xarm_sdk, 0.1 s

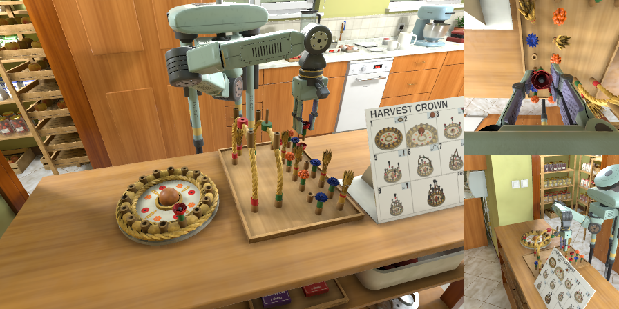R 612 162 174, 0 1 -100, 0 -100 -1, 32. Base. Camera 1245 -202 522, -82 17 -54, 23 97 -4
arm.set_servo_cartesian([612.1, 162.0, 174.2, -179.6, -0.2, 0.1])
arm.set_gripper_position(226)
base.move(0.0, 0.0, 0.0)

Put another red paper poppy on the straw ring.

arm.set_servo_cartesian([610.5, 139.3, 217.2, -179.9, 0.0, 0.1])
arm.set_gripper_position(200)
base.move(0.1, 0.3, 0.0)
